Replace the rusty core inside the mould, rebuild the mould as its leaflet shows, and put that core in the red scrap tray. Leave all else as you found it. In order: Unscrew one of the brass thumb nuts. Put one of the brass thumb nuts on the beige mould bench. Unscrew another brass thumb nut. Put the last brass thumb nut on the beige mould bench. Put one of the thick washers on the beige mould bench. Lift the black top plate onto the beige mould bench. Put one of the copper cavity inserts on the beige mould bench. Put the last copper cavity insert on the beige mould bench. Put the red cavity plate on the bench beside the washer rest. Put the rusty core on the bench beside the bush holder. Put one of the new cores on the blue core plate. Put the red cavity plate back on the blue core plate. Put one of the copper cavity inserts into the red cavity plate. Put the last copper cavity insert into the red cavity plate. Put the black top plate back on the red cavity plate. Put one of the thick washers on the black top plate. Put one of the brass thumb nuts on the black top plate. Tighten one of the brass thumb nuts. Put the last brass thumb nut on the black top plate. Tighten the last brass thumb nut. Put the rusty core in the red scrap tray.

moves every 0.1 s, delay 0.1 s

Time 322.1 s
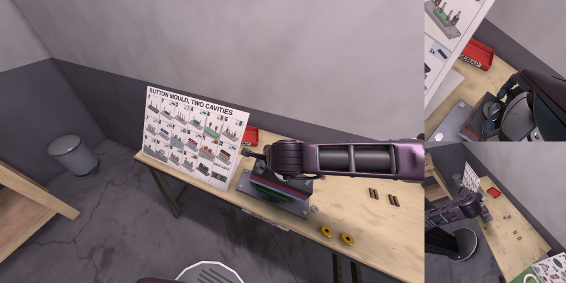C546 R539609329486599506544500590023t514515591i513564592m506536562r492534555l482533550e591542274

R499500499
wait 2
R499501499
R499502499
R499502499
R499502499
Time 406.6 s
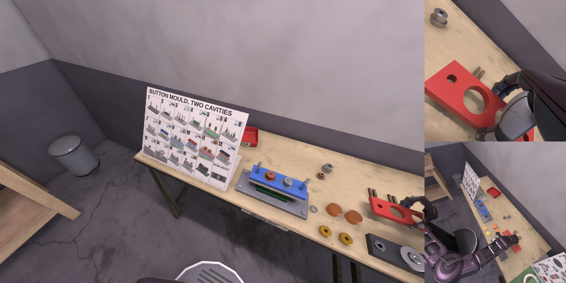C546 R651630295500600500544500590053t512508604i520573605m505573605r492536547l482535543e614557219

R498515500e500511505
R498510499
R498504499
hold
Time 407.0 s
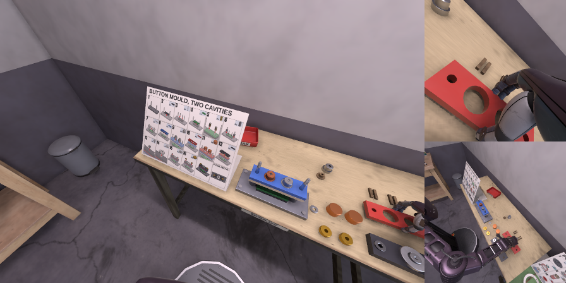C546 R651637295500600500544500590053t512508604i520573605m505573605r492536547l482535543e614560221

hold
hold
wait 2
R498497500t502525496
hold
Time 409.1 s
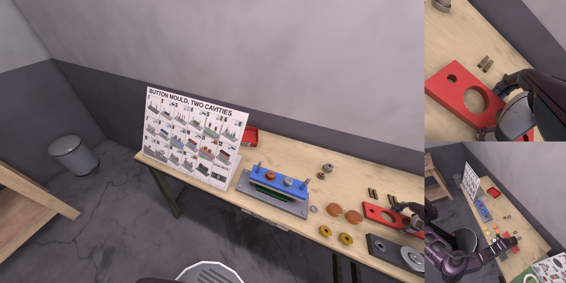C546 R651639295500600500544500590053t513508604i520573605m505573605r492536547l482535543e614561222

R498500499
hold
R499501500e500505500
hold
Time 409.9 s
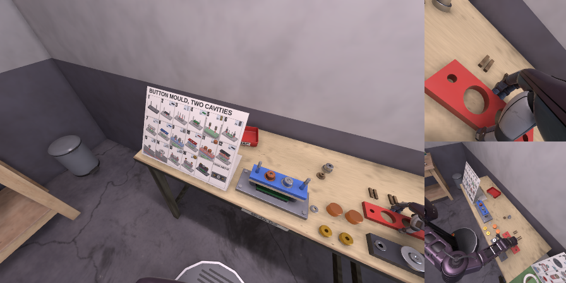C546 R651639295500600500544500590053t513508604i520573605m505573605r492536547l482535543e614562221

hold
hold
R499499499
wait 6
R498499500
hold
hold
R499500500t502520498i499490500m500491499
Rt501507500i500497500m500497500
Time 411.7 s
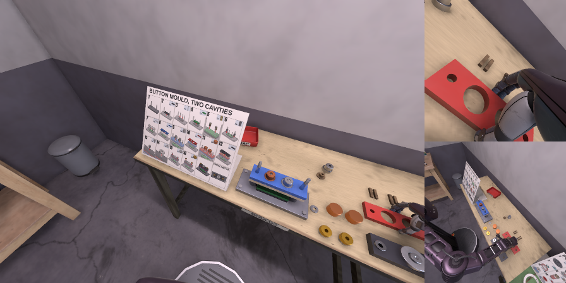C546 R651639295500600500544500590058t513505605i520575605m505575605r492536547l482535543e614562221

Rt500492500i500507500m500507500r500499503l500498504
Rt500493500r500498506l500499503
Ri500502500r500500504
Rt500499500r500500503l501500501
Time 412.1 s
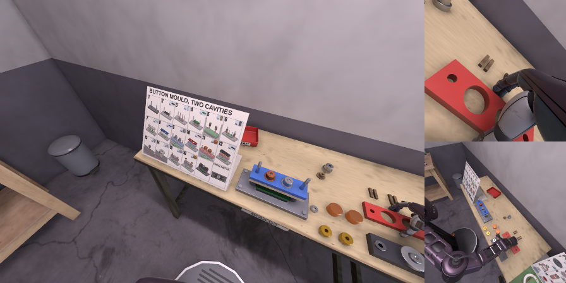C546 R651639295500600500544500590074t513496605i520583605m505583605r492534552l481533546e614562221

Rr500500502l500500502
Rr500499502
hold
Rr500500501l501499502
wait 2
R498493500
R498486500
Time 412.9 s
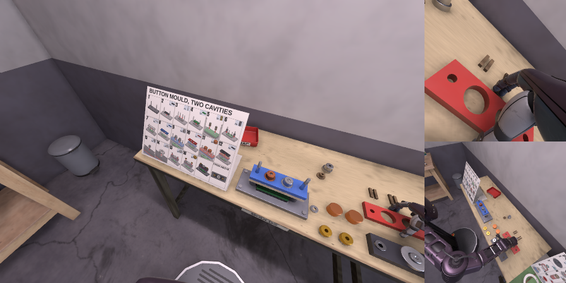C546 R651639295500600500544500590075t513496605i520582605m505583605r492534555l482532550e614562221

R498476500
R496469500
R488462502
R480459504t500501500
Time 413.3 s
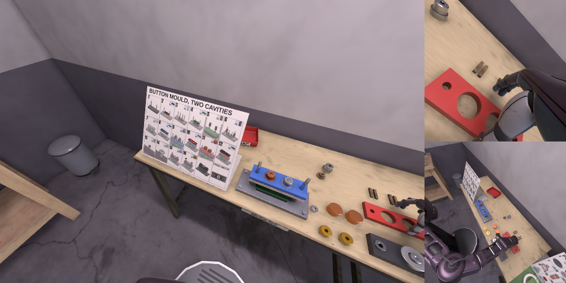C546 R651631295500600500544499590075t513496605i520582605m505583605r492534555l482532550e614559218

R470459506t500507501i500497501m500497500
R462462508t500504500i500496500m500496500
R456466509t500506501i500497500
R452469510t500501499i500498499m500496500
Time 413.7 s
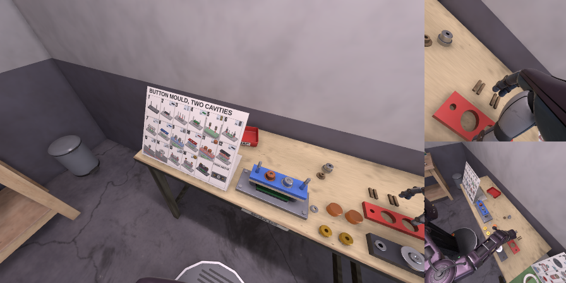C546 R641616297501600501544499590067t513500605i520580606m505581605r492534555l482532550e614555212

R451474510500499501500t500502500i500499500m500498500e499490501
R450477511500497501500t500509500i500496501m500494500r500500498l500501498
R449481512t500501500i500499500m500499500r499500500l500501500
R446484514499496500500t500506500i500496500m500496500r500500499l500500499
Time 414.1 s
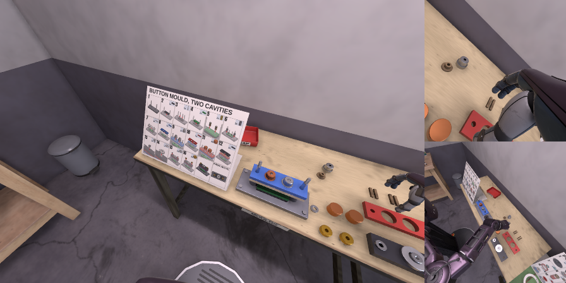C546 R623605301500600501543499590060t513505605i520577606m505576605r492534555l482533549e614551212

R444486514t500499499i500499499m500498500r500500501l500500501
R443487514500496500500t500501500i500497500m500496500
R444489514500496501500t500499500i500499500m500499500l500500501
R445492514500496501500t500506499i500496500m500496499r500500499
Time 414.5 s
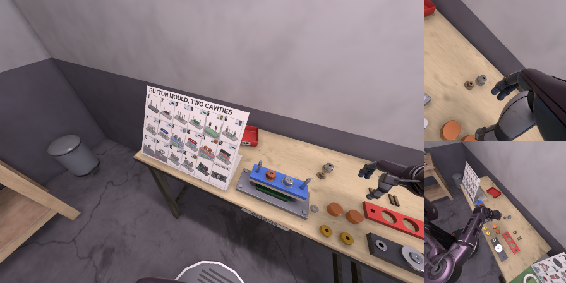C546 R603599306501600500539499592054t513507605i520574605m505573605r492534555l482533549e614548220

R445494515500497501500t500503500i500496500m500497500r500500501
R445496516500497500500t500504500i500497500m500497500r500499500e493487542
R446499516500497500500t500512499i500493500m500492499r500500498l500500498
R446501516500496500500t500499500i500499500m500499500r499500500l501500500
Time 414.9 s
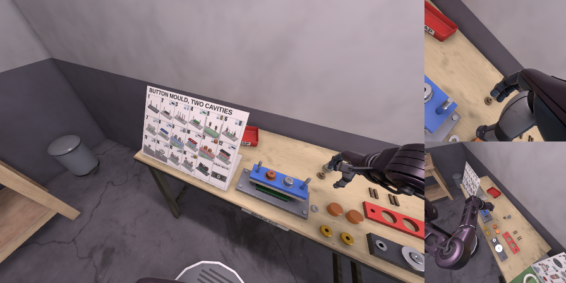C546 R582597312500600501535500594046t513511605i520570605m505569605r492534555l482533550e612544234

R446503518500496500500m500502500r500500501l500500501e482492549
R446504520500497500500e475485551
R449509519e470481550
R455514517e470486544
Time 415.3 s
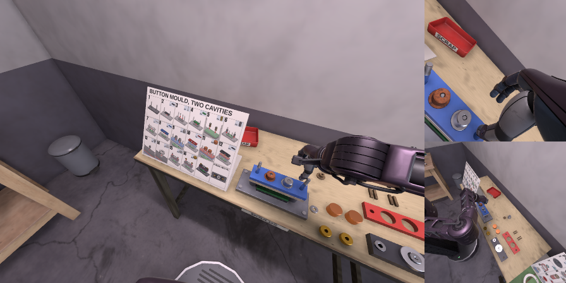C546 R562598319500600500531500595045t513511605i520568605m505568605r492534555l482533550e605540253

R468521512
R481526507
R492526503
R497520501
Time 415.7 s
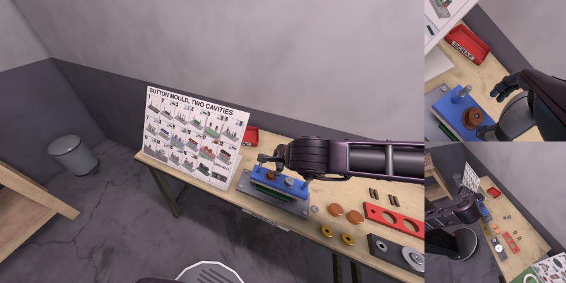C546 R549605324500600500531500595046t513510605i520568605m505569605r492534556l482533550e597538267

R499511500
R498504499500499500500
hold
hold
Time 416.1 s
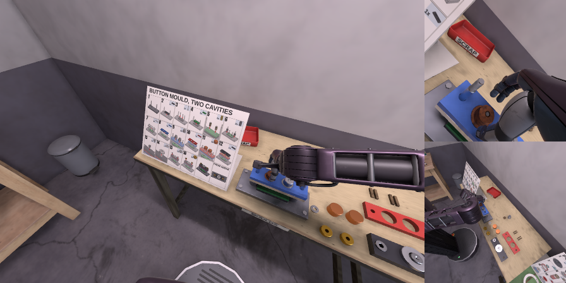C546 R548611324500600500530500595046t513510605i520568605m505569605r492534556l482533550e596542269

hold
hold
hold
R500500500
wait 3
R499502499i500499500m500499500
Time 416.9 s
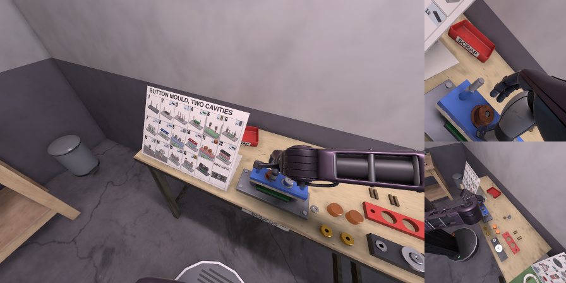C546 R549611324500600500530500595046t513510605i520568605m505569605r492534556l482533550e596542269

R500505499t500501500m500500501
R501507499t500507500i500497500m500498500r500500499l501500499
R501507499t500501500i501500500m500499500r500501500l501500500
R500507499t500506499i500497499m500496499r500500499l500500499
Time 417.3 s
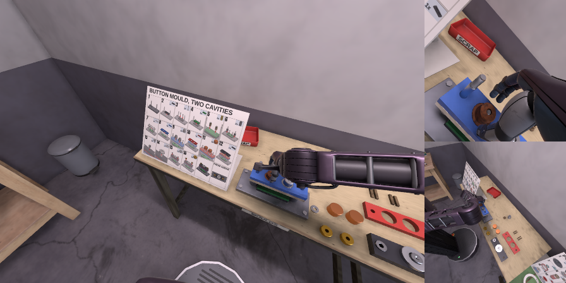C546 R549613324500600500530500595041t513513605i520567605m505568605r492534555l482533550e596544269

R499506499t500498500i500500499m500499500r500500501l500500501
Ri500501500
R499501500
Ri500500501
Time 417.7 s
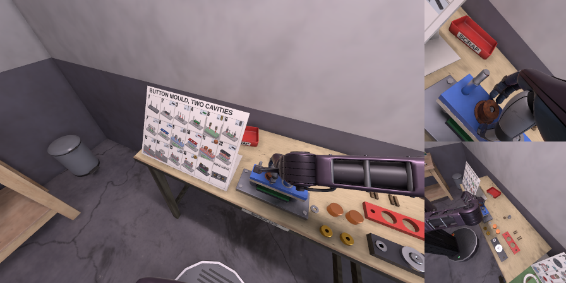C546 R549615324500600500530500595042t513512605i520567605m505566605r492534556l482533551e597545269

Rt500505500i500495500m500495500l500500499
Rr500500499
Rt500505500i500495500m500495500
Rt500505500i500495500m500495500
Rt500505500i500495500m500495500
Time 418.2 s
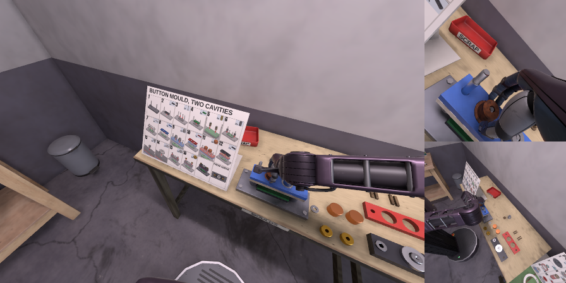C546 R550615324500600500530500595031t513517605i520561605m505561605r492534555l482533550e597545269

Rt500505500i500495500m500495500
Rt500505500i500495500m500495500
Rt500500499i499500500m500495500
Rt500505498i499498499m500499499
Rt501512497i499494499m500496498r500500498l500500499
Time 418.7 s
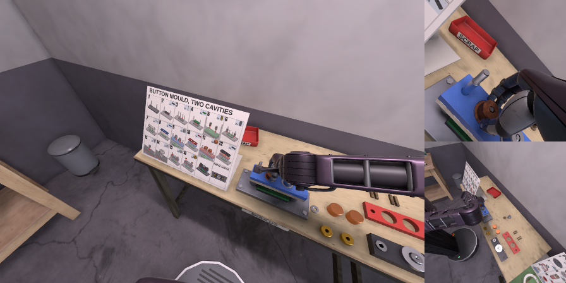C546 R550615324500600500530500595024t513520605i520557606m505555606r492534555l482533550e597545269

Rt501518495i500492498m500494497l500500498
Rr500500497l501500498
Ri499491497m500493497l501500498
Rr500500498l501500498
Rt502516495r500500498l500500498
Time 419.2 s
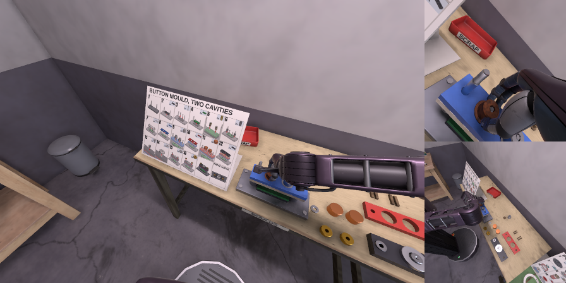C546 R550615324500600500530500595021t512523604i520556605m505555605r492534552l483533547e597545269

Rt502517495m499493497r500500498l500500498
Rr500500498l500500498
Rt502518495m499492497r500500498
R499497500i499491498l500501499
R499495500
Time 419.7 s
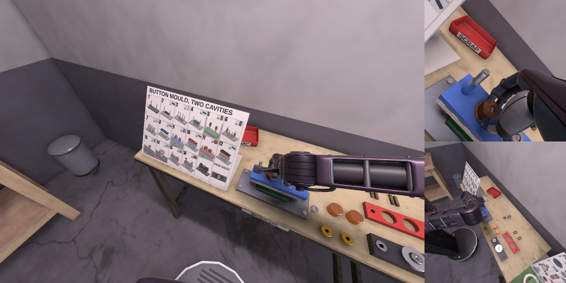C546 R549615324500600500530500595020t512523604i520556605m505555605r492533549l482533544e597545269

R499493500r499501499l500501499
R499492500i498489497
R499492500t502514496i498490497m501494498l500501499
R499492500t502512497i498491498m501495499r500501499
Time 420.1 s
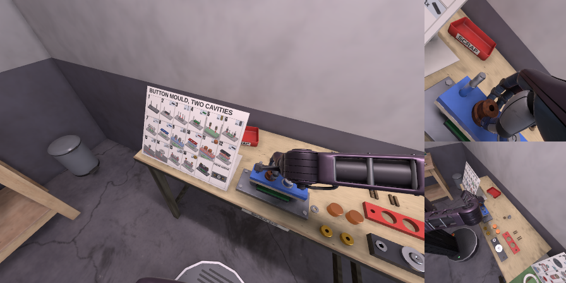C546 R550613324500600500530500595020t513523604i521557606m504554605r491534548l482534543e597544269

R498493499t502514496i498491497m501494498
R498493499t502513497i498492498m500495498r500501499
R499493500t502515496i498491498m500494498r500501500
R499493500t502517495i498490497m500494497
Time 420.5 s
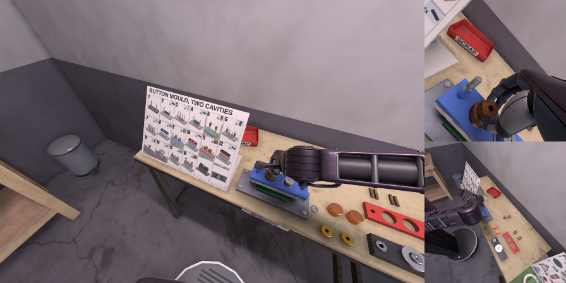C546 R549610324500600500530500595020t513523605i520557605m505554605r492535547l482535543e597543268

R499493500r500501500
R498493499m500493497
R499493500i499489497
R499493500e499492499
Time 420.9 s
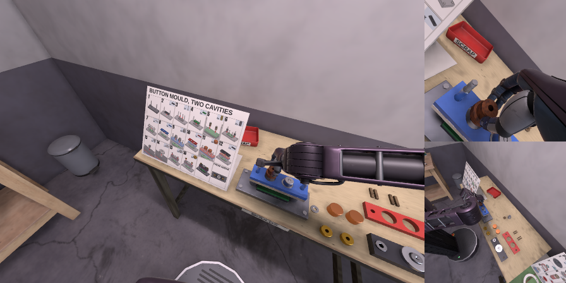C546 R550608324500600500530500595020t514523605i520557605m505554605r492536547l482535543e597541267

R498493500
R497493499
hold
R499497499
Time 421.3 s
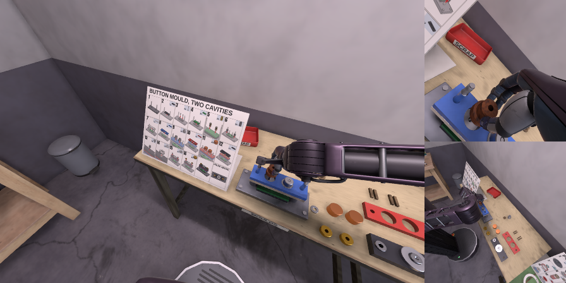C546 R549606324500600500530500595020t514523605i521557605m505554605r492536547l482535543e596539267

hold
hold
hold
R499494500
R500489499
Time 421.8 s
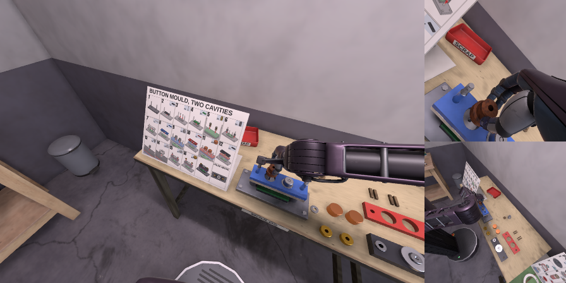C546 R549606324500600500530500595020t514523605i521557605m505554605r492536547l482535543e596539267

R503483498
R508480496
R518480495
R527483493
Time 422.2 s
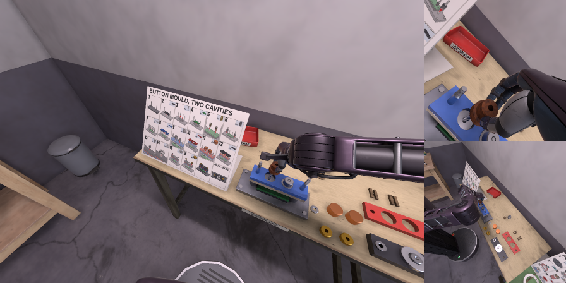C546 R551601323500600500530500595020t514523605i521557605m505554605r492536547l482535543e598536264

R537487490
R544491488t501517495m500494498
R548495489
R549499491e517506460
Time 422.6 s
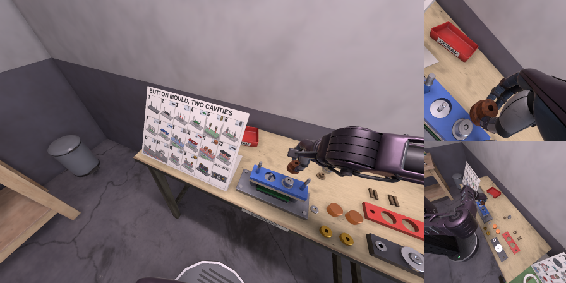C546 R565596320500600500530500595020t513523605i521557605m505554605r492536547l482535543e605535251

R549503494
R548507496
R548511498
R548512499
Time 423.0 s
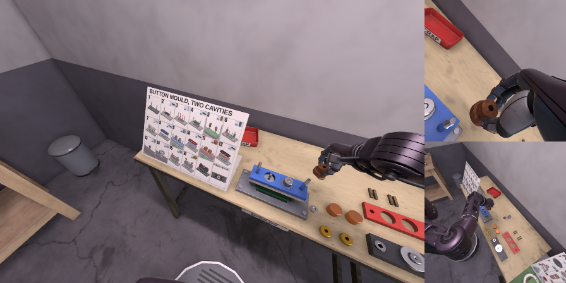C546 R584597318500600500530500596020t513523604i521557605m505554605r492536547l482535543e610539238

R547516502
R545520504
R542526505
R539530505
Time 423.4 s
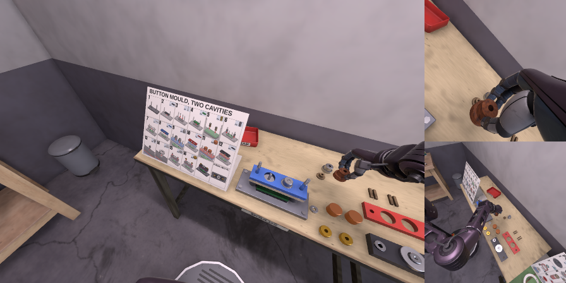C546 R602603318500600500530500596020t513523604i521557605m505554605r492536547l482535543e612544232

R533536505e500512507
R526540504
R517540503
R510537502
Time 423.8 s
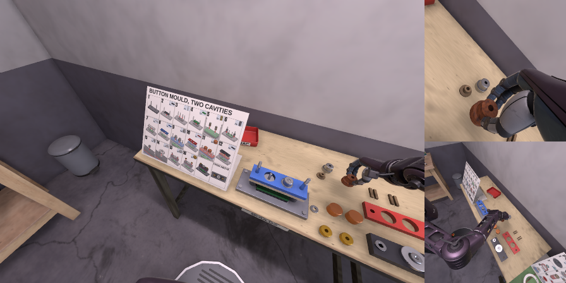C546 R616616320500600500530500596020t513523604i521557605m505554605r492536547l482535543e613548234

R504532501
R500527500
R498520499
R497514499t503517495
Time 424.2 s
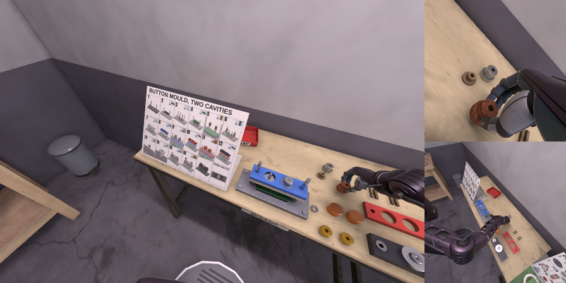C546 R619629320500600500530500595020t513523604i521557605m505554605r492536547l482535543e612554238

R498506500
R498502500
hold
hold
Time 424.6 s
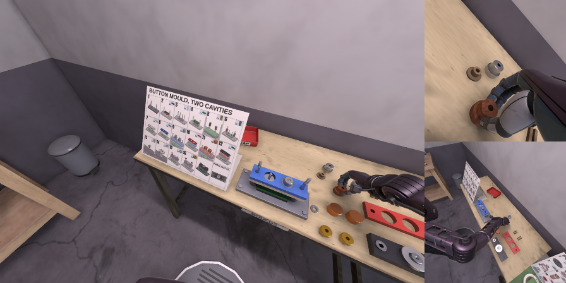C546 R618634320500600500530500595020t513523604i521557605m505554605r492536547l482535543e612557239

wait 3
R498500499
hold
R498501499
R498501500
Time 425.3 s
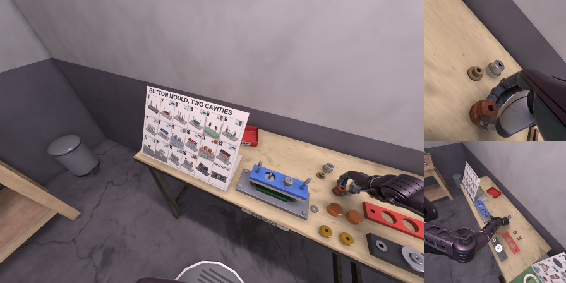C546 R618634320500600500530500595020t513523604i521557605m505554605r492536547l482535543e612557239

R498501500
R498501500
R498501499
R498502499
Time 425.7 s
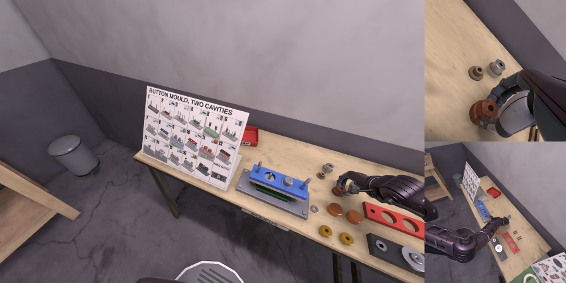C546 R618635320500600500530500595020t513523605i521557605m505554605r492536547l482535543e612557239

R499499500
hold
hold
hold
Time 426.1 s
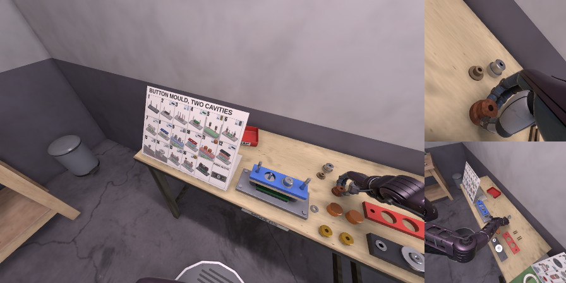C546 R618635320500600500530500595020t513523605i521557605m505554605r492536547l482535543e612557239

hold
hold
R498499500
hold
Ri497488496
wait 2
R499500499t501509498i499494499m500497499
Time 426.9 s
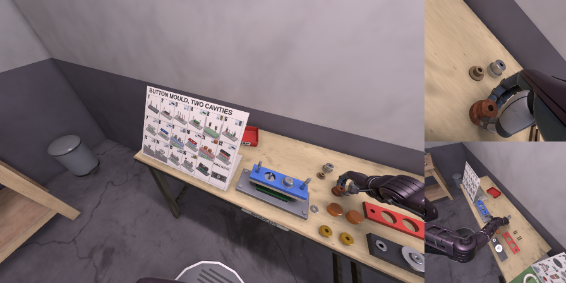C546 R618635320500600500530500595020t513523605i520556605m505553605r492536547l482535543e612557239

Rt500501500i501500500m500501500
Rt500498500i501502500m500502500
Rt500496500i500504500m500504500
Rt500490500i500510500m500512500r500500501l500500501
Ri499509500m500512500r500500503l501498503
